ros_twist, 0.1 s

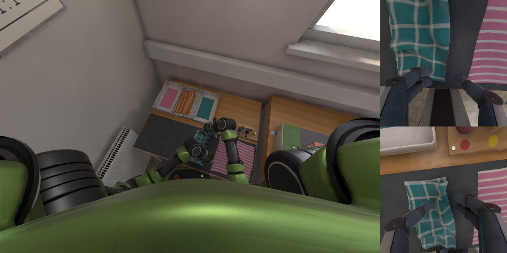R 379 -144 57, -1 -1 -100, -39 -92 1, 37, tips 0 -28 145, 12 27 147, -12 27 146. L 220 -96 50, -1 -2 -100, -39 -92 2, 40, tips 0 29 146, 12 -29 147, -12 -28 147. Base. Head -3 66. Camera 91 -4 877, 41 -2 -91, -5 -100 0

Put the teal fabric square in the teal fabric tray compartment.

right_twist: {linear: {x: 0.000, y: 0.000, z: 0.000}, angular: {x: 0.00, y: 0.00, z: 0.00}}
right_gripper: {position: 0.038}
right_thumb: {thumb_x: 0.000, thumb_y: 0.000, thumb_z: 0.000}
right_index: {index_x: 0.000, index_y: 0.000, index_z: 0.000}
right_middle: {middle_x: 0.000, middle_y: 0.000, middle_z: 0.000}
left_twist: {linear: {x: 0.000, y: 0.000, z: 0.000}, angular: {x: 0.00, y: 0.00, z: 0.00}}
left_gripper: {position: 0.036}
left_thumb: {thumb_x: 0.000, thumb_y: 0.015, thumb_z: 0.013}
left_index: {index_x: 0.000, index_y: 0.000, index_z: 0.000}
left_middle: {middle_x: 0.000, middle_y: 0.000, middle_z: 0.000}
cmd_vel: {linear: {x: 0.000, y: 0.000}, angular: {z: 0.00}}
head: {pan: 0.00, tilt: 0.00}
